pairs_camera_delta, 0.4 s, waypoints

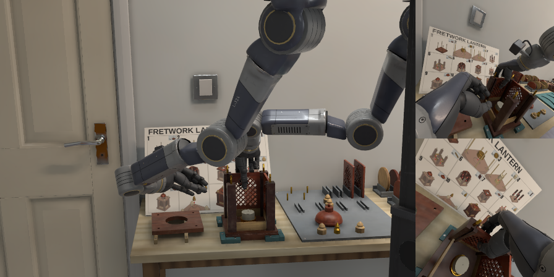R 109 135 1537, 7 98 21, -5 -20 98, 17, tips 15 29 124, 23 61 125, 6 62 125, -10 41 61, -22 39 56. L -16 136 1429, 88 43 23, 3 42 -91, 11, tips 15 -34 124, 21 -60 126, 4 -60 125, -12 -60 122, -28 -62 109. Base. Camera 581, -3 -98 -21

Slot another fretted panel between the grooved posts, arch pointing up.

R: position x=+0 y=-8 z=-2 thumb thumb_x=+0 thumb_y=+0 thumb_z=+0 index index_x=+0 index_y=+2 index_z=+0 middle middle_x=+0 middle_y=+0 middle_z=+0 ring ring_x=+0 ring_y=+0 ring_z=+5 little little_x=+0 little_y=+0 little_z=+2 | L: position x=+0 y=+0 z=+0 grip=-1 thumb thumb_x=+0 thumb_y=+0 thumb_z=+0 index index_x=+0 index_y=+0 index_z=+0 middle middle_x=+0 middle_y=+0 middle_z=+0 ring ring_x=+0 ring_y=+0 ring_z=+0 little little_x=+0 little_y=+0 little_z=+0 | base forward=+0 left=+0 turn_left=+0.0
